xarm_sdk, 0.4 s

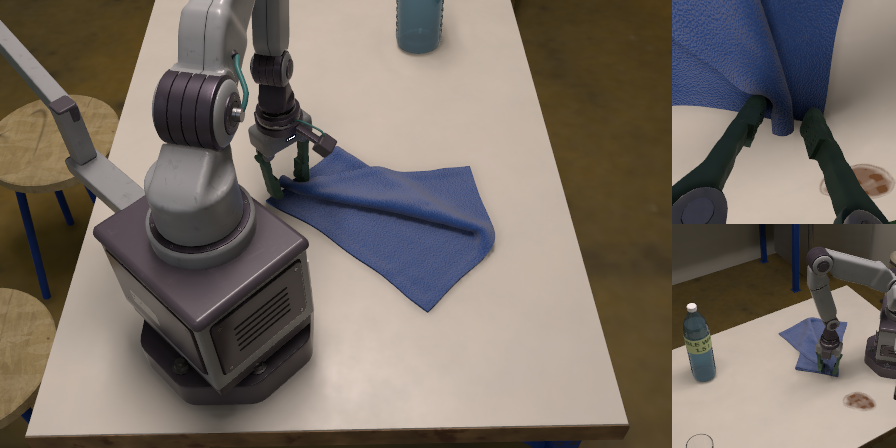R 232 138 28, 0 0 -100, -100 9 0, 36. Camera -263 -525 850, 44 49 -75, 71 -70 -5
arm.set_servo_cartesian([231.8, 137.6, 27.6, 180.0, -0.2, -94.9])
arm.set_gripper_position(302)

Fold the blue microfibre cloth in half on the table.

arm.set_servo_cartesian([183.2, 138.8, 27.5, 177.9, -2.0, -94.8])
